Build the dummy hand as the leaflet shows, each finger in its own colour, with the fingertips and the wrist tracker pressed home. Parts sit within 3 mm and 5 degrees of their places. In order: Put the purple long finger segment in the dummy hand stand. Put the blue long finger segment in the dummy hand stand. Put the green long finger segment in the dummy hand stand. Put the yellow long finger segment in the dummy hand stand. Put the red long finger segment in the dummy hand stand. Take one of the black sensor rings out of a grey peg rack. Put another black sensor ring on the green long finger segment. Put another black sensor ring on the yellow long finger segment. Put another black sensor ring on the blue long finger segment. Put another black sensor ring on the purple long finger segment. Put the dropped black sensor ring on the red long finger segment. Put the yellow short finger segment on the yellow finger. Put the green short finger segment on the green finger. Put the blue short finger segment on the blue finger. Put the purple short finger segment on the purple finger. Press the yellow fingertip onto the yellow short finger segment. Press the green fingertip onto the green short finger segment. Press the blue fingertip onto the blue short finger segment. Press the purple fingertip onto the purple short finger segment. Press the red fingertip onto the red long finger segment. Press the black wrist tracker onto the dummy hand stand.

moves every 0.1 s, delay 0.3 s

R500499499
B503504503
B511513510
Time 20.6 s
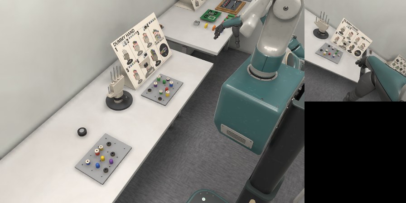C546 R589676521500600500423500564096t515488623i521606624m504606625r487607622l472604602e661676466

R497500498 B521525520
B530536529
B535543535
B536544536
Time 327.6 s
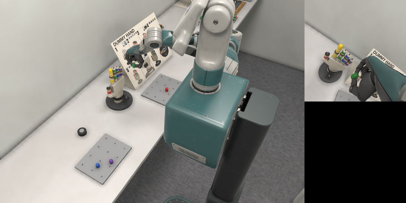C546 R478705509498600501419498559004t518532606i518559608m507545563r490542556l478542551e582659492

R465489501500498500500t499503499r500501500
R468493504
R476498504
R484505503
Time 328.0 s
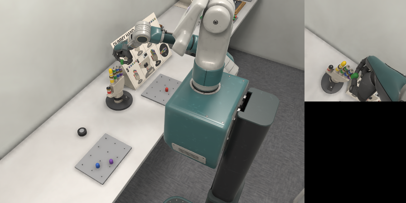C546 R463695504497600501415497553004t518532606i518559608m507545563r490542556l478542551e567668493

R492508501
R498508499
R500507498
R501507498
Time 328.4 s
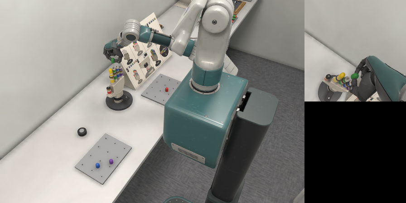C546 R453695506498600500415498553005t517532607i518559608m507545563r490543556l478542551e555672492

R500506498
R500504499
R500503499
R501501498
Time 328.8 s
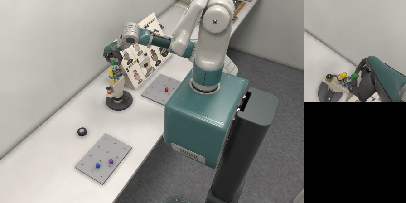C546 R453698506497600501415497553005t517532607i518559608m507545563r490543556l478542551e555674491

hold
hold
hold
R500501499501500500500
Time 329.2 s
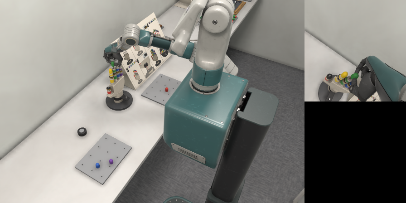C546 R453700506497600501415497553005t517532607i518559608m507545563r490543556l478542551e555674491

R500502498
R500502497
R501502498501500501500
R501502498
R501501498
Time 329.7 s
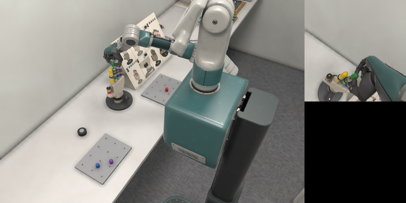C546 R453700506497600501415497553005t517532607i518559608m507545563r490543556l478542551e555674491

R500501498
hold
R500501499
hold
